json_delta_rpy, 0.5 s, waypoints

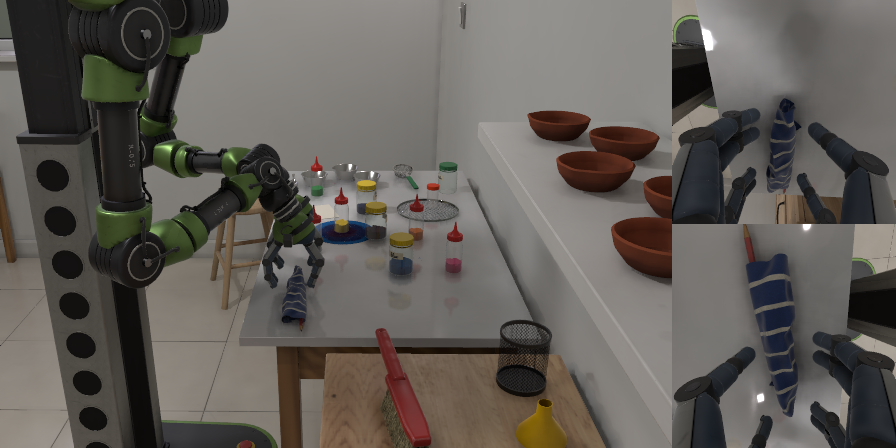R 309 12 51, -5 -9 -99, -100 -4 5, 63, tips 0 -41 146, 12 39 147, -12 39 147. L 302 115 51, 3 -14 -99, 100 8 2, 53, tips 0 36 146, 12 -34 147, -12 -34 147. Base. Camera 507 -1347 728, -7 93 -37, 100 7 -1

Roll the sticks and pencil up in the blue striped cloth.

{"right": {"position": {"x": 0.0, "y": 0.0, "z": 4.0}, "rotation": {"roll": 0.3, "pitch": 0.0, "yaw": 0.0}, "thumb": {"thumb_x": 0.0, "thumb_y": 0.6, "thumb_z": 0.0}, "index": {"index_x": 0.0, "index_y": 0.4, "index_z": 0.0}, "middle": {"middle_x": 0.0, "middle_y": -0.4, "middle_z": 0.1}}, "left": {"position": {"x": 0.0, "y": 0.0, "z": 8.0}, "rotation": {"roll": 0.5, "pitch": 0.3, "yaw": 0.0}, "thumb": {"thumb_x": 0.0, "thumb_y": 0.3, "thumb_z": 0.0}, "index": {"index_x": 0.0, "index_y": -0.4, "index_z": 0.0}, "middle": {"middle_x": 0.0, "middle_y": -0.4, "middle_z": 0.0}}, "base": {"forward": 0.0, "left": -0.1, "turn_left": 0.0}}
